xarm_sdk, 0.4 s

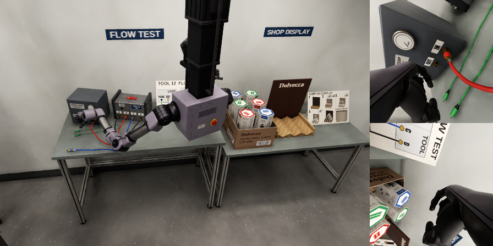R 302 -396 372, -33 -88 -35, 94 -25 -24, 13, tips 16 27 109, 23 66 110, 5 43 74, -11 40 66, -27 38 60. L 605 618 88, 26 51 -82, -94 32 -10, 13, tips 16 -27 108, 23 -66 109, 5 -43 74, -11 -40 66, -27 -38 60. Base. Camera -1033 732 1191, 69 -42 -59, -50 -86 3
right.set_servo_cartesian([301.9, -396.0, 372.2, -145.6, 65.0, 106.7])
right.set_gripper_position(116)
right.move_thumb(15.7, 26.5, 108.6)
right.move_index(22.6, 65.9, 109.6)
right.move_middle(5.0, 43.4, 74.1)
right.move_ring(-11.3, 39.9, 66.0)
right.move_little(-27.1, 38.0, 59.8)
left.set_servo_cartesian([605.1, 618.5, 88.1, -173.1, 34.1, -104.9])
left.set_gripper_position(115)
left.move_thumb(15.9, -26.8, 108.4)
left.move_index(22.6, -66.2, 109.5)
left.move_middle(5.0, -43.5, 74.1)
left.move_ring(-11.3, -40.1, 65.8)
left.move_little(-27.1, -37.8, 59.8)
base.move(0.0, 0.0, 0.0)

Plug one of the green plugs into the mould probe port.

right.set_servo_cartesian([302.1, -396.4, 372.5, -145.6, 65.0, 106.7])
right.set_gripper_position(114)
right.move_thumb(15.7, 27.0, 108.9)
right.move_index(22.7, 65.9, 109.6)
right.move_ring(-11.3, 39.9, 65.9)
right.move_little(-27.4, 37.9, 59.9)
left.set_servo_cartesian([654.7, 655.9, 52.3, -167.3, 36.0, -80.6])
left.set_gripper_position(117)
left.move_thumb(15.5, -26.3, 108.2)
left.move_index(22.3, -66.6, 109.2)
left.move_middle(5.0, -43.7, 73.6)
left.move_ring(-11.8, -39.8, 65.2)
left.move_little(-26.9, -37.5, 59.2)
base.move(-0.1, 0.0, 0.0)
